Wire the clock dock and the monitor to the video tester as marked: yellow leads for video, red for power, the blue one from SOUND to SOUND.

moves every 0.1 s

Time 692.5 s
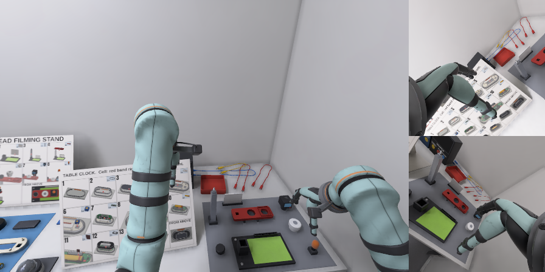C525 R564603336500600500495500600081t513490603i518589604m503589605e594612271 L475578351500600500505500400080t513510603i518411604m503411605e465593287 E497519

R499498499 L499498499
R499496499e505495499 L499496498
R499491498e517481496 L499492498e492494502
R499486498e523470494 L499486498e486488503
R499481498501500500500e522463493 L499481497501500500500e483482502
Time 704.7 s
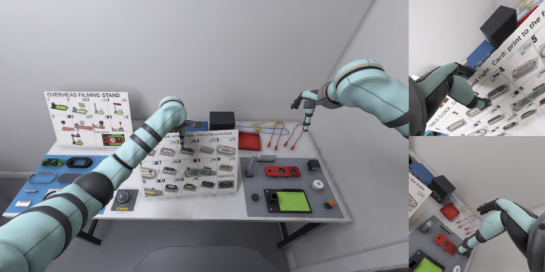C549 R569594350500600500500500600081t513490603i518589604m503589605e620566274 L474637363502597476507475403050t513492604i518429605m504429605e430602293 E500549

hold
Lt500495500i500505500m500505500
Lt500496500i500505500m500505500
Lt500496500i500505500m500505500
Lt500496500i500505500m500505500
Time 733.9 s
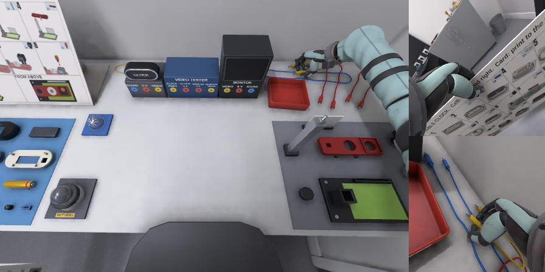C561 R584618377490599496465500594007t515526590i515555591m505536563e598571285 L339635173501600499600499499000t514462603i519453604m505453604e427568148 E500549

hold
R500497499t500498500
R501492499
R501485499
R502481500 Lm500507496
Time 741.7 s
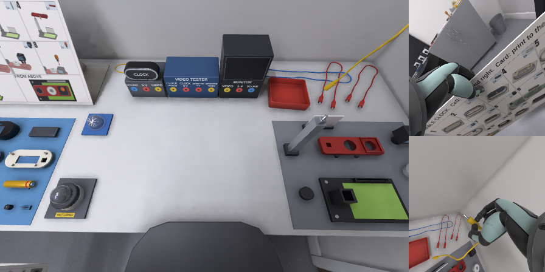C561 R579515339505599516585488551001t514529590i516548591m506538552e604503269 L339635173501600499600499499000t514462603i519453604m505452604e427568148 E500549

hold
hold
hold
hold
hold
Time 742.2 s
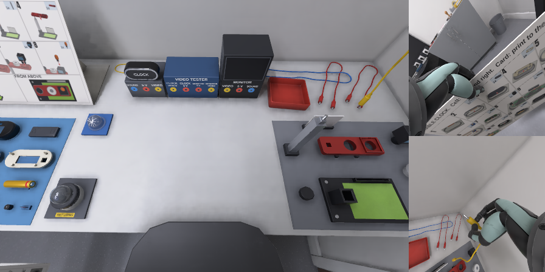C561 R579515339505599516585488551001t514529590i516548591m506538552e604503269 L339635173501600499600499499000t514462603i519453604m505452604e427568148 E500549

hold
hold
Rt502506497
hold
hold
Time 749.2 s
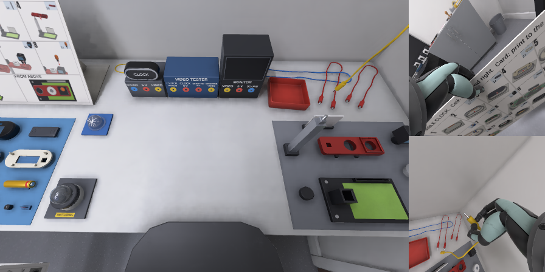C561 R579515339505599516585488551001t516529590i516547591m506538552e604503269 L339635173501600499600499499000t514462603i519453604m504452604e427568148 E500549

hold
hold
hold
hold
Lt502478488
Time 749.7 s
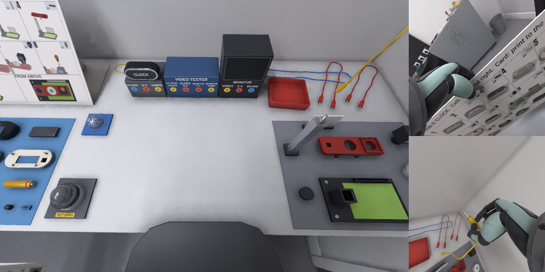C561 R579515339505599516585488551001t516529590i516547591m506538552e604503269 L339635173501600499600499499000t514462603i519453604m504452604e427568148 E500549

hold
hold
hold
hold
hold
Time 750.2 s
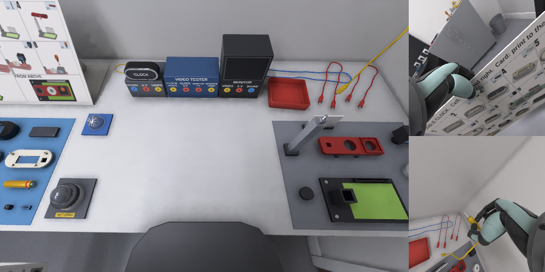C561 R579515339505599516585488551001t516529590i516547591m506538552e604503269 L339635173501600499600499499000t514462603i518453604m504452604e427568148 E500549

hold
hold
hold
hold
hold
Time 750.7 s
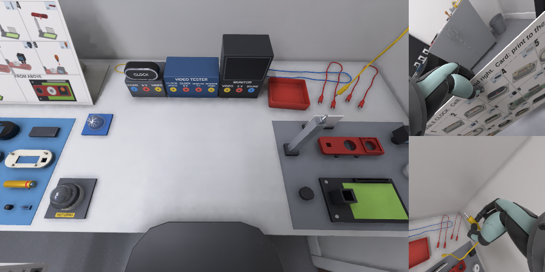C561 R579515339505599516585488551001t516529590i516547591m506538552e604503269 L339635173501600499600499499000t514462603i518453604m504452604e427568148 E500549

hold
hold
hold
hold
hold
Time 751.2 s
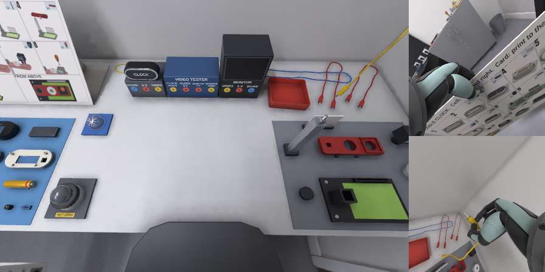C561 R579515339505599516585488551001t516529590i516547591m506538552e604503269 L339635173501600499600499499000t514462603i518453604m504452604e427568148 E500549

B500501500
B499506500
B498515500
B496525500
B495534500
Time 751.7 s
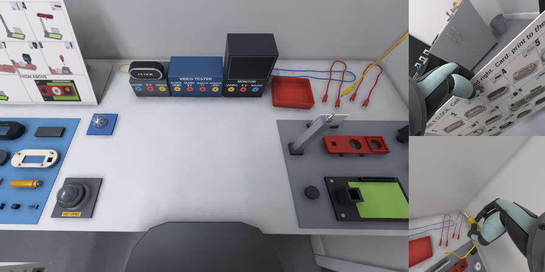C561 R579515339504599515585488551001t516529590i516547591m506538552e602502269 L338634172501600499600499499000t514462603i518453604m504452605e425568148 E500549

B494542500
B493549499
B492555499
B491560500
B490564500
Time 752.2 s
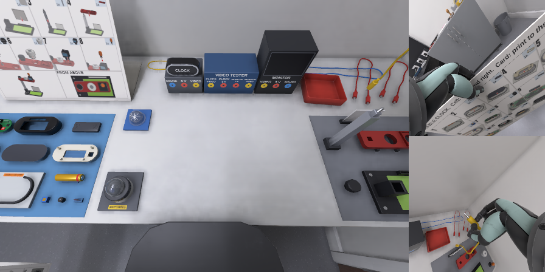C561 R579515339505599516585488551001t516529590i516547591m506538552e604502269 L338634172501600499600499499000t514462603i518453604m504452605e426568148 E500549

B490566500
B490567500
B490567499
B490565499
B491561500
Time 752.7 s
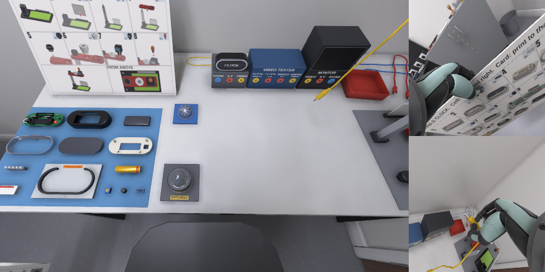C561 R579515339505599516585487551001t516529590i516547591m506538552e605503269 L339635173501600499600499499000t514462603i518453604m504452605e428568148 E500549

B491557500
B492552500
B493545500
B495537500
B496528500
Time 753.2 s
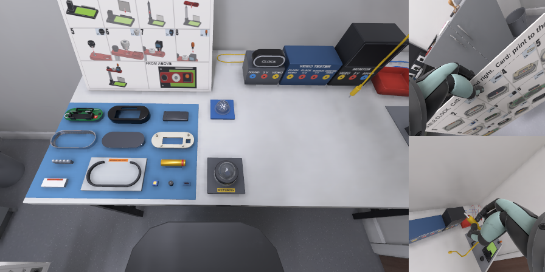C561 R579514339505599516585487551001t516529590i516547591m506538552e606503270 L339635173502600499600498499000t514462603i518453604m504452605e429568148 E500549

B497519499
B499510499
hold
hold
hold
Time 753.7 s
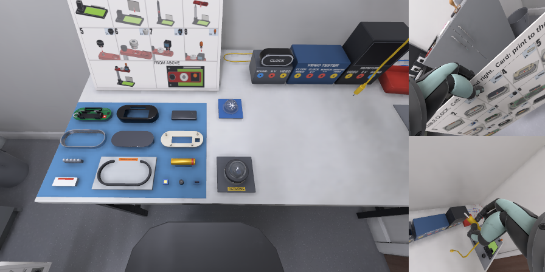C561 R579515339505599516585488551001t516529590i516547591m506538552e604503269 L339634173501600499600499499000t514462603i518453604m504452605e427568148 E500549

hold
Lm500508496
hold
hold
hold
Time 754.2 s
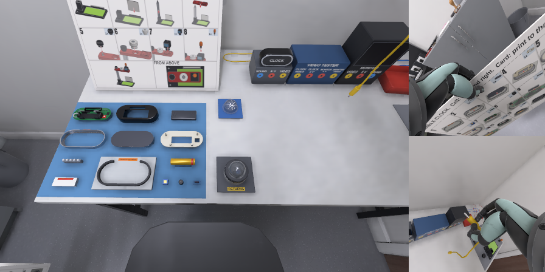C561 R579515339505599516585488551001t516529590i516547591m506538552e604503270 L339635173501600499600499499000t514462603i518453604m503452605e427568148 E500549

hold
hold
hold
hold
hold
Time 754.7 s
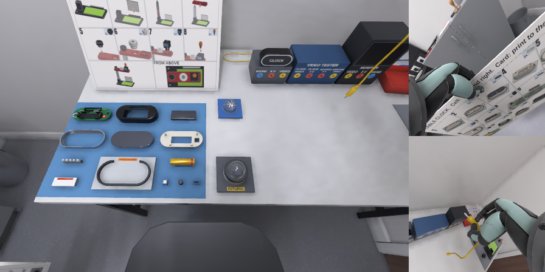C561 R579515339505599516585488551001t516529590i516547591m506538552e604503270 L339635173501600499600499499000t513462603i518453604m503452605e427568148 E500549

hold
hold
hold
hold
Rt500507496i501495498
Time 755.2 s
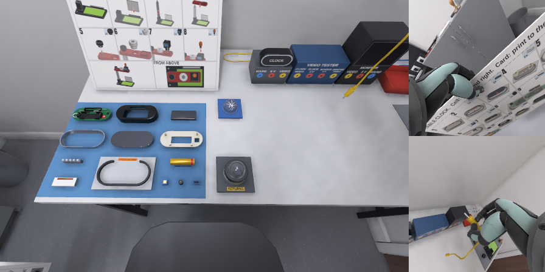C561 R579515339505599516585488551001t516529590i516547591m506538552e604503270 L339635173501600499600499499000t513462603i518453604m503452605e427568148 E500549

hold
hold
hold
hold
hold
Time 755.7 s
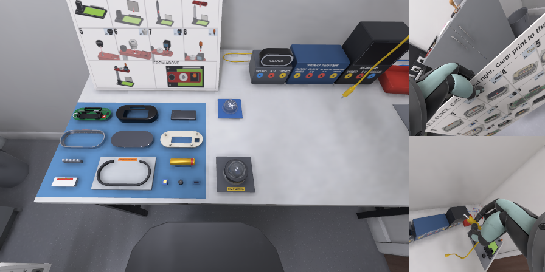C561 R579515339505599516585488551000t515530590i516548592m506538552e604503270 L339635173501600499600499499000t513462603i518453604m503452605e427568148 E500549

hold
R501500498
R501508496500501500500 Lt503479489i498519489m501509495
R501516494500502501500e505499493
R501524491499503502500e506497489
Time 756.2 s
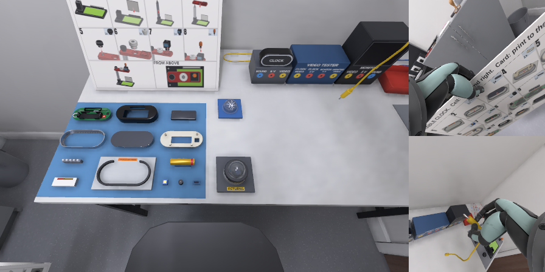C561 R579519338505599515586488549000t515530590i516548592m506538552e606503268 L339635173501600499600499499000t513462603i518453604m504452604e427568148 E500549

R502529488499504502500e508501490
R506533486499504502500 Lt503478488i499518490m500508496
R510536484498505503500
R516535482498505503500
R520533481499504502500
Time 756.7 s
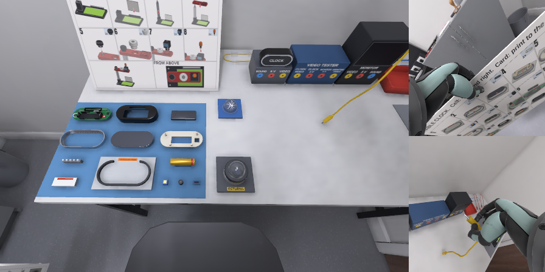C561 R583538330502599513590492542000t515530590i516548592m506538552e613507261 L339635173501600499600499499000t513462603i517453604m503453604e427568148 E500549

R523530480499504502500
R525528480499505503500
R525529483498505503500
R524532487498505503500
R520535496498507503500
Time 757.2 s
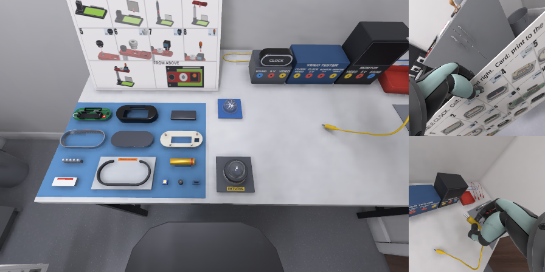C561 R596556321499599511594498535000t515530590i516548592m506538552e622516250 L338635173501600499600499499000t513462603i517453604m503453604e427568148 E500549

R516536505499508504500
R510536514499509504500
R506535520499509504500
R505535522499509505500
R506535522500509505500
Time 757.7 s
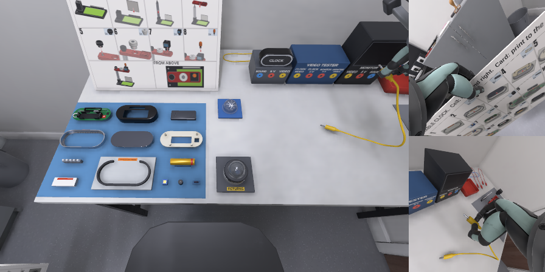C561 R601577329492599509598506518000t515530590i516548592m506538552e620520258 L339635173501600499600499499000t513462603i517453604m503453604e427568148 E500549

R505535523500509505500
R504535523500509504500
R503535524501508504500
R503534525501506503500t502506498
R502532524501504502500
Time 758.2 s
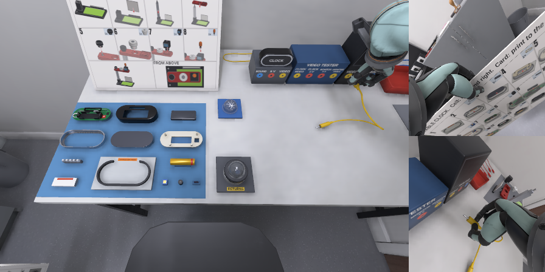C561 R603597342486599509599514503000t515530590i516548592m506538552e615528272 L338635173501600499600499499000t513462603i517453604m503453604e427568148 E500549

R501529522501503502500e486515522
R500523518502502501500t500506497i501494497
R499517514t499503499i500496499
R500497498500500500500t498499502i499500502m500499510
Rt499502502i500498501
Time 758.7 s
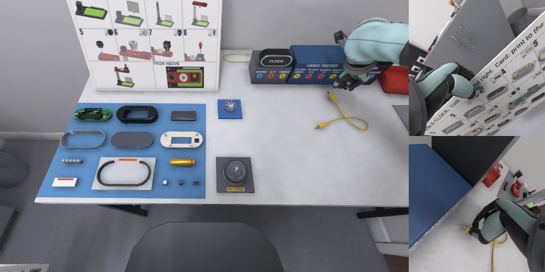C561 R604609351484598510599516500000t516534589i516544591m506537553e610534279 L339635173501600499600499499000t513462603i517453604m503453604e427568148 E500549

Rt499503501
Rt500501499 Lt502478488
Rt501504497i501495497m500500499
Rt501506497i501493496m500500498
R500497498501496498500t500503498i500496497
